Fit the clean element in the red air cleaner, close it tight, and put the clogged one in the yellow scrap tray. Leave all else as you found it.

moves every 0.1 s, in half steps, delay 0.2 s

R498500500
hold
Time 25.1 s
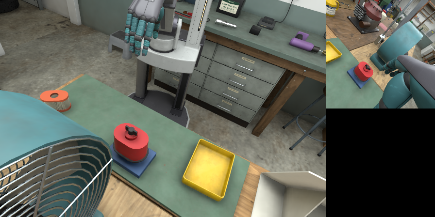C545 R503569384500600500472500404093t515490622i521603619m504605623r487605619l472601598e509535431

R496502497
R496502497e498500500
Re502498500
hold
Re500498502
Re500498502
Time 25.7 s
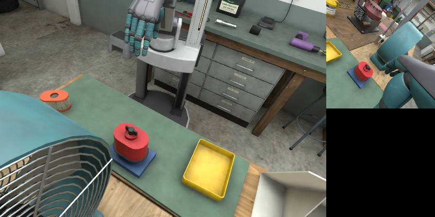C545 R503569384500600500472500404093t515490622i521603619m504605623r487605619l472601598e509534431

Re500496502
Re500498502
Re500498502
Re500496502
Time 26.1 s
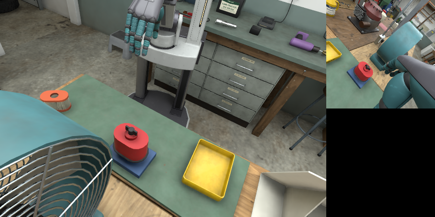C545 R503569384500600500472500404093t515490622i521603619m504605623r487605619l472601598e509534431

Re500496502
R498502500e501496504
Re501498504
Re499496504
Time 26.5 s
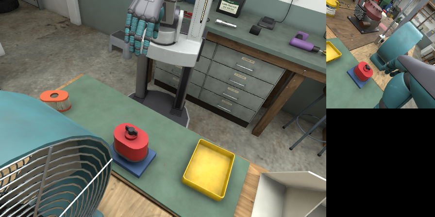C545 R503569384500600500472500404093t515490622i521603619m504605623r487605619l472601598e509533432

Re500496502
Re500494502
Re499492504
Re499494504
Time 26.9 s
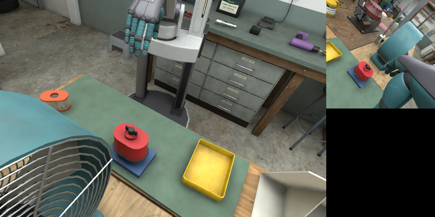C545 R503569384500600500472500404093t515490622i521603619m504605623r487605619l472601598e509532432

Re499494504
Re500494502
Re499492504
Re499492504
